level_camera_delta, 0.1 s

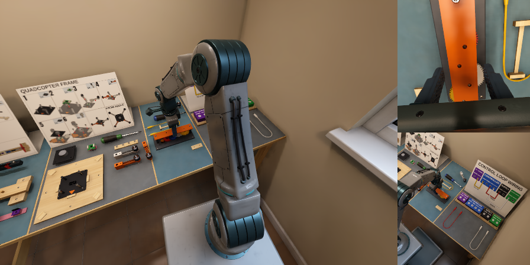R -133 571 525, 0 100 1, -39 -1 92, 56. Base. Camera 643, 0 75 66, 100 0 0

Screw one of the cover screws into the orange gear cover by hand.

R503477501500496500465
